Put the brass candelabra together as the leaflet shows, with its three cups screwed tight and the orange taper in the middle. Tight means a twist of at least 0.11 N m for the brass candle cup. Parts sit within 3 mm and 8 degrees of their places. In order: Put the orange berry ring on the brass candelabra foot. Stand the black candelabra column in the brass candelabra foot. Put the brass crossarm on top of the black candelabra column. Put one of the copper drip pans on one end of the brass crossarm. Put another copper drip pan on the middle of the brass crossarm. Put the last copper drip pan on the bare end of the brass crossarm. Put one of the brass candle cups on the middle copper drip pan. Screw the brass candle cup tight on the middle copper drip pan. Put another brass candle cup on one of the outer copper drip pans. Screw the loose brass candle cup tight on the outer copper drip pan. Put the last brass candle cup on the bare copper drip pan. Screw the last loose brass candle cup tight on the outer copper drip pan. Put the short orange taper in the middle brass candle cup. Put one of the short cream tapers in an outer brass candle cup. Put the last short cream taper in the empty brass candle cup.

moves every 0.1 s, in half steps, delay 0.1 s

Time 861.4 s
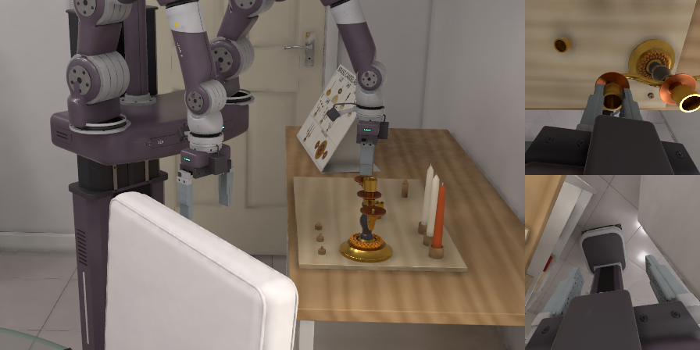C518 R476636613499600500430500428094e453515627 L568638687500600500458500409027e533522699

L499498502500622500500
L499498502500622500500
L499498502500622500500
L499498502500624500500
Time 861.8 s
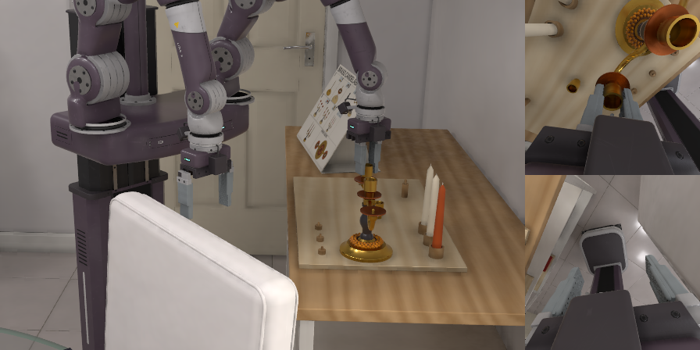C518 R476636613499600500430500428094e453515627 L568638687500600499403500476027e533522700

L500498500502624501500
L500498500502624501500
L498500499500624500500
L498500499500622500500
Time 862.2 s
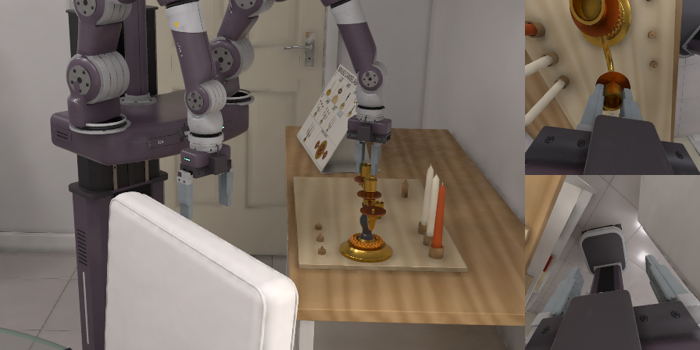C518 R476636614499600500430500428094e453515627 L568638687500600499421500562027e533523699

L498500499500616500500
L498498499500586500500
L498498499500550500514
L498498499500520500511
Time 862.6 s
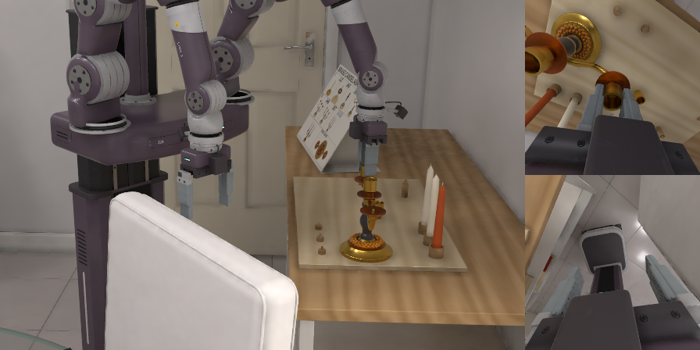C518 R476636613499600500430500428094e453515627 L568639687500600500477500597027e533523699

L497498501500506500500
hold
hold
hold
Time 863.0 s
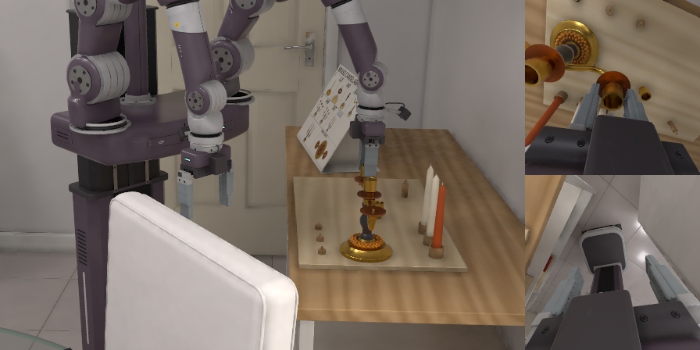C518 R476636613499600500430500428094e453515627 L568639687500600500487500599038e533523699

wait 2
L498498499500452500500
L497498501500406500500
L497498501501386498500
L497498501500384500500
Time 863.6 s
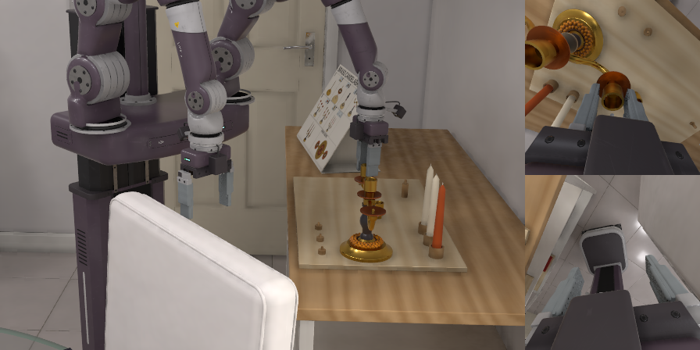C518 R476636613499600500430500428094e453515627 L568639687500600499455500589038e533523699

L497498501500384500500
L497498501500384500500
L497498501500384500500
L496498500500384500500
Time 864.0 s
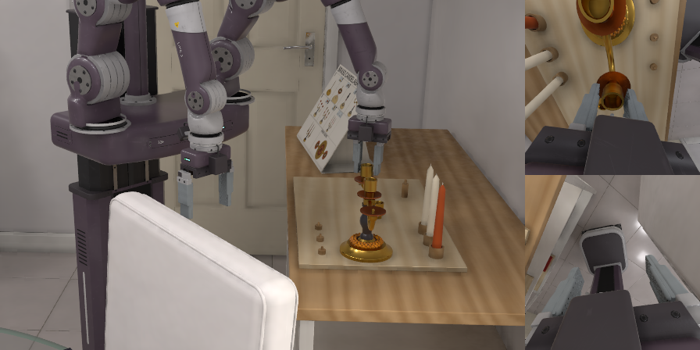C518 R476636613499600500430500428094e453515627 L568638687500600500403500526038e533523700

L496500500500384500500
L497500501500384500500
L497498501500384500500
L497498501500384500500
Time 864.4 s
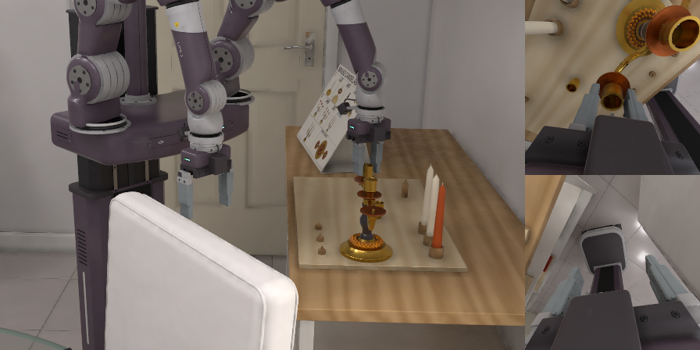C518 R476636613499600500430500428094e453515627 L568639687500600500417500444038e533523699

L496498500500384500500
L496498500500384500500
L496498499500384500500
L498498499500384500500
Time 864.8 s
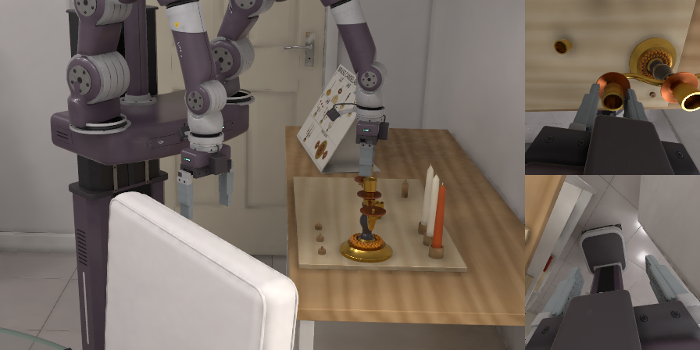C518 R476636613499600500430500428094e453515627 L568639687500600500487500401038e533523699

L498498499498384499500
L498498499498390499500
L497498501500418500500
L497498501500452500496
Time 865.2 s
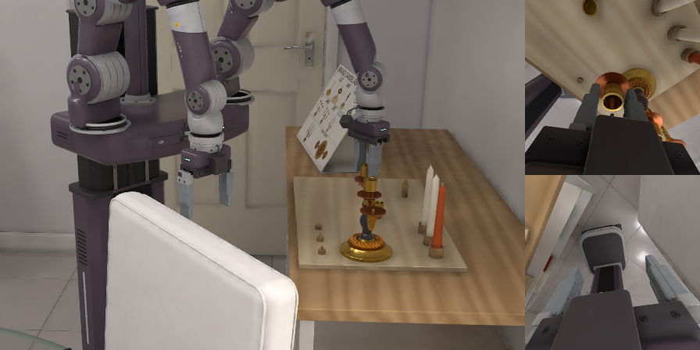C518 R476636613499600500430500428094e453515627 L568639687500600500570500429038e533523699

L498498499500480500500
L498498499500494500496
hold
L497498501500500500496
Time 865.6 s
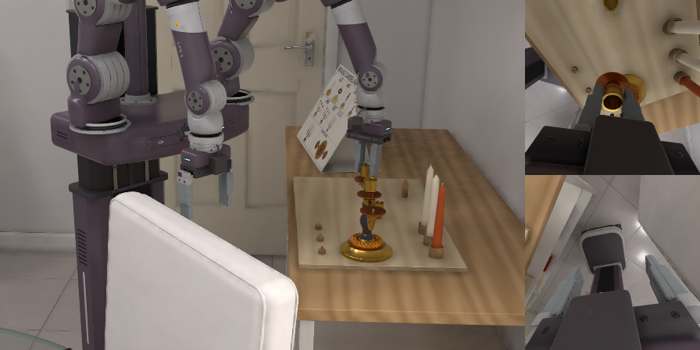C518 R476636613499600500430500428094e453515627 L568639687500600500580500440030e533523699

hold
L496498500500500500496
hold
L496498500500502500496
hold
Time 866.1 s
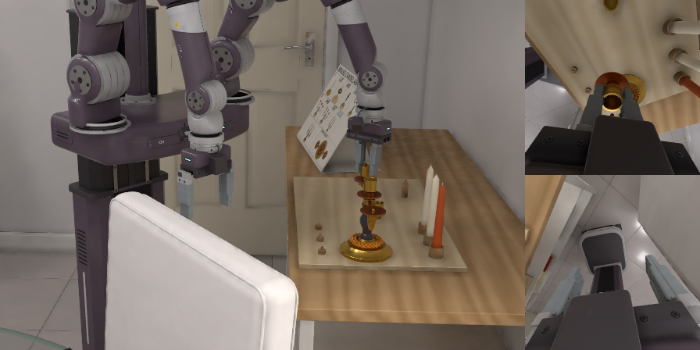C518 R476636613499600500430500428094e452515627 L568639687500600500580500440028e533523699

L497498501500500500505
hold
hold
L497498501500548500500
L497498501500596500500
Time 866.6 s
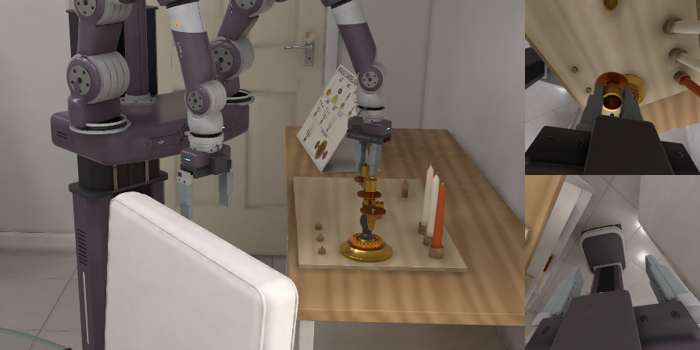C518 R476636613499600500430500428094e452515627 L568639687500600500572500430028e533523699

L497498501500618500500
L497498501500620500500
L497498501500620500500
L497498501500618500500
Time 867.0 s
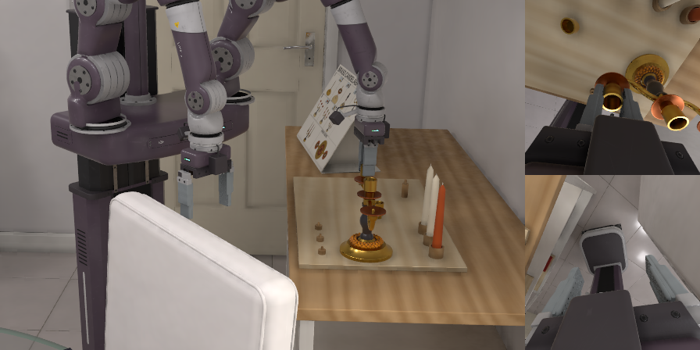C518 R476636613499600500430500428094e452515627 L568639687500600500493500400028e533523699

L497496501500620500500
L499496502500620500500
L499496502500620500500
L499496502500618500500
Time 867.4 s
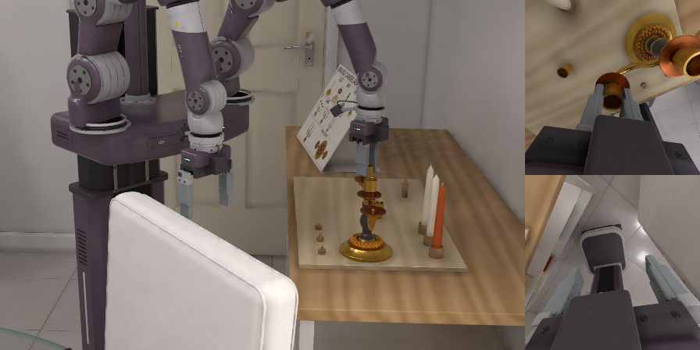C518 R476636613499600500430500428094e452515627 L568639687500600500419500441028e533523699

L499496502500618500500
L500496500500620500500
L500496500500620500500
L500496500500620500500
